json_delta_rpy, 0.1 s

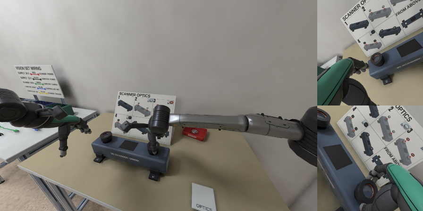R 514 73 123, -1 0 -100, 97 26 -1, 56, tips 13 13 125, 25 84 125, 7 85 125, -10 43 55, -22 42 51. L 442 354 193, 0 0 -100, -100 0 0, 96, tips 15 12 123, 21 -106 124, 4 -106 125, -13 -107 122, -28 -104 102. Base. Camera 159 9 475, 91 10 -40, 10 -100 -1

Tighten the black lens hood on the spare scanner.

{"right": {"position": {"x": -2.6, "y": -4.1, "z": 13.9}, "grip": 0.83, "thumb": {"thumb_x": 0.5, "thumb_y": -4.6, "thumb_z": 1.0}, "index": {"index_x": 0.0, "index_y": 4.9, "index_z": 0.0}, "middle": {"middle_x": 0.0, "middle_y": 5.0, "middle_z": 0.0}, "ring": {"ring_x": 0.0, "ring_y": 1.0, "ring_z": -1.0}, "little": {"little_x": 0.0, "little_y": 1.0, "little_z": -1.0}}}
